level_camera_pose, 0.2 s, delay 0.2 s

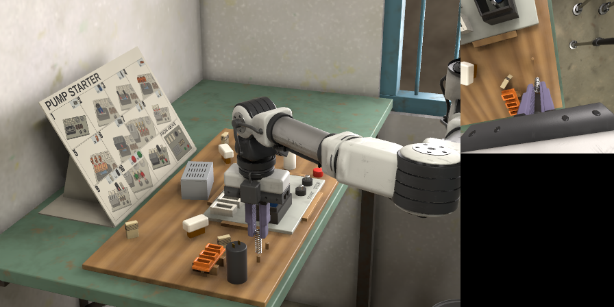R 33 710 1232, 1 100 0, 93 -1 -37, 12. Camera 791, -1 41 91, 100 3 0
R508677558501600500593499463012

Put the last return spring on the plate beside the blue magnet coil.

R511666572501600500593499463006
